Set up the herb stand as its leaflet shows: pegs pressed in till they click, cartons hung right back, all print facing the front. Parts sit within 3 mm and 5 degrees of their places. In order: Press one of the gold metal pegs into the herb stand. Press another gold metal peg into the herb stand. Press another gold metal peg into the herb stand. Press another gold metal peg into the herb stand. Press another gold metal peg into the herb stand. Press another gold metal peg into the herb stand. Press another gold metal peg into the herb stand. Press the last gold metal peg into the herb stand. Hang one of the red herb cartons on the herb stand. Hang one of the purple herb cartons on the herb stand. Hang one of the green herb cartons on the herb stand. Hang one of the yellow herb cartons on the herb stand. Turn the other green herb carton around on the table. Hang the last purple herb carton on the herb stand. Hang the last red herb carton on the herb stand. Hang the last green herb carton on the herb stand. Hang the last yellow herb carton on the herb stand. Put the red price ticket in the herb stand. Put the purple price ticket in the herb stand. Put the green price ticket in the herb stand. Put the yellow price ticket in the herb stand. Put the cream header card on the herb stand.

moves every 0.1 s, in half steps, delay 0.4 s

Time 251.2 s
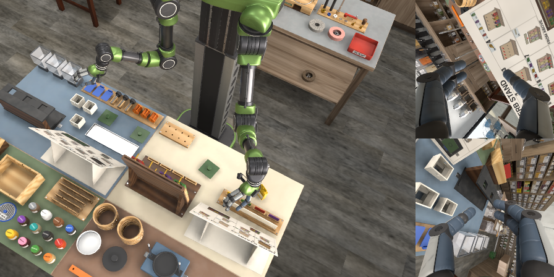C560 R364885545419550469453413482031t500475645i512523646m488524647e474877587 L557866374445568451573567512066t500542646i512459647m488460647e573857476

L537518526513538465500
L535522527516538465500
L535524530519536465500
L535528533520536466500
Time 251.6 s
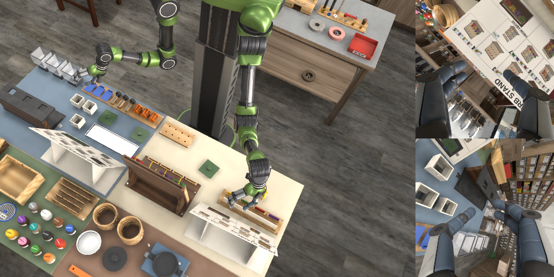C560 R364885545419550469453413482031t500475645i512523646m488524647e474877587 L563868376451580466586551498066t500542646i512459647m488460647e573855473

L535532536522534465500
L534538537523534466500
L534542537523534466500
L532546538526534466500
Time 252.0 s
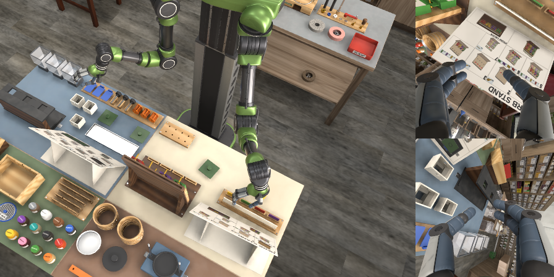C560 R364885545419550469453413482031t500475645i512523646m488524647e474877587 L569872381462591483592536484066t500542646i512459647m488460647e573853471

L531550540526532466500
L531554543527532468500
L531556543527532468500
L531560543529530466500
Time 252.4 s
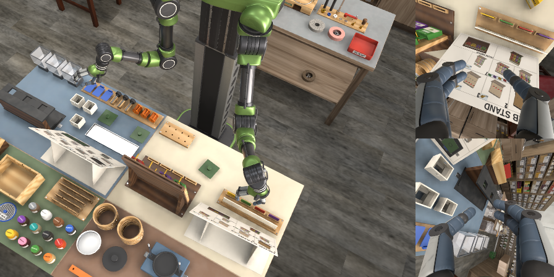C560 R364885545419550469453413482031t500475645i512523646m488524647e474877587 L575878387477597501593522470066t500542646i512459647m488460647e571854472

L529562541529530466500
L529564541529530466500
L529566541529530466500
L528568540529530466500
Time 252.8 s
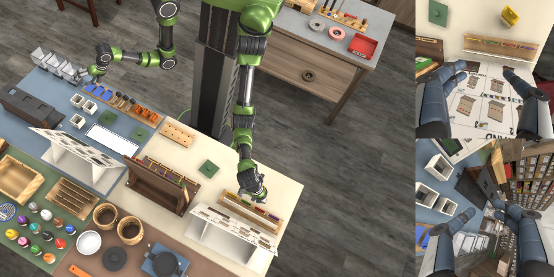C560 R364885545419550469453413482031t500475645i512523646m488524647e474877587 L580887394496598518589512456066t500542646i512459647m488460647e569855474

L528568540529530466500
L528570537527532468500
L527572536527534468500
L525572534524534468500
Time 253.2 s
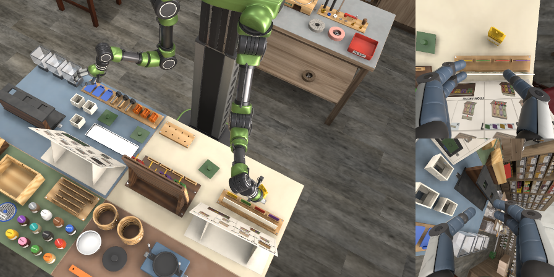C560 R364885545419550469453413482031t500475645i512523646m488524647e474877587 L585897400518593533582504443066t500542646i512459647m488460647e567858477

L525574531523534469500
L527568530517528475500
L529562530513520482500
L525544523507512490500
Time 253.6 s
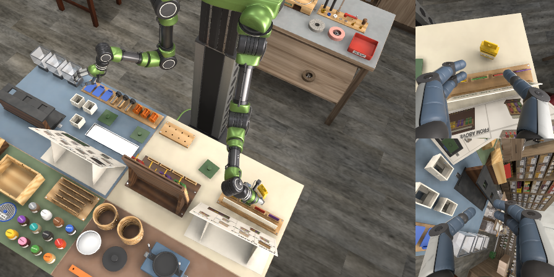C560 R364885545419550469453413482031t500475645i512523646m488524647e474877587 L590909406540582542571501430066t500542646i512459647m488460647e565860481

L517526514
hold
L504502504
hold
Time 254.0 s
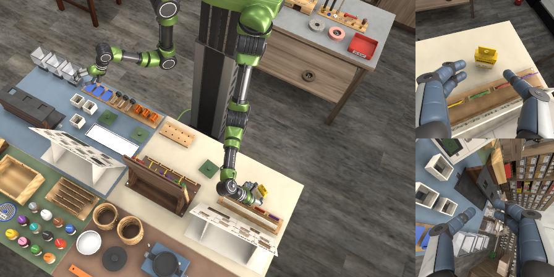C560 R364885545419550469453413482031t500475645i512523646m488524647e474877587 L594919411556571543561500420066t500542646i512459647m488460647e564863485

hold
hold
L506506506
L510514510
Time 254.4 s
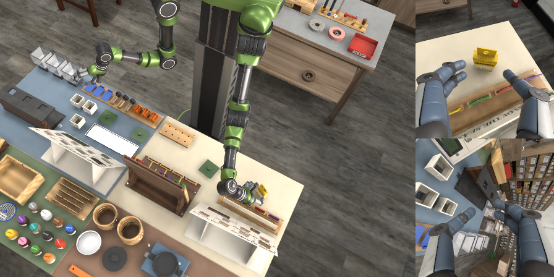C560 R364885545419550469453413482031t500475645i512523646m488524647e474877587 L596922412558570542559500419066t500542646i512459647m488460647e565864486

L520524517
L527532521
L532538524
L535540527
L531534523500500500500
L522524517
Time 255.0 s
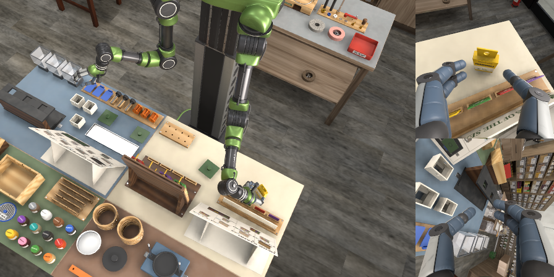C560 R364885545419550469453413482031t500475645i512523646m488524647e474877587 L597923413558570542559500419066t500542646i512459647m488460647e565864487

L511514511
hold
hold
Lt500496500i500504500m500504500
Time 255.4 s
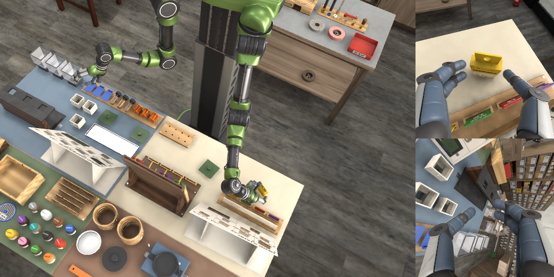C560 R364885545419550469453413482031t500475645i512523646m488524647e474877587 L602929417558570542559500419066t500542646i512459647m488460647e567866490

L501498501t500488500i500512500m500512500
Lt500488500i500512500
Lt500497499i500502499m500502499
Lt500496499i500505499m500501499
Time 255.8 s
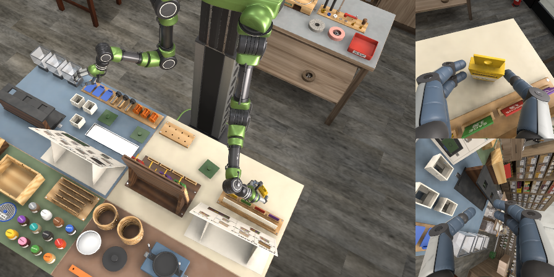C560 R364885545419550469453413482031t500475645i512523646m488524647e474877587 L604931418558570542559500419066t500542646i512459647m488460647e568866491

Lt500491498i500509498m500503499
L500494503m500505499
L500476503t500489498i500512498m500507499
L500454503500498500500m500508499
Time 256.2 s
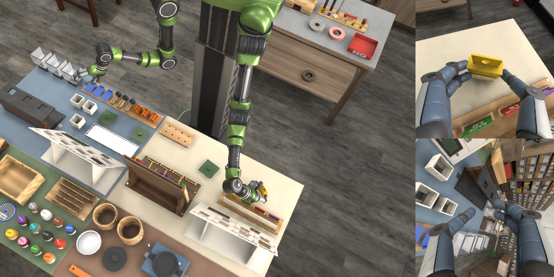C560 R364885545419550469453413482031t500475645i512523646m488524647e474877587 L604931418558570542559500419052t500535646i512464647m488469647e568866491

L494440503496490507500i500512498
L490438504491482514500
L486446508484472521500
L480454511483466525500
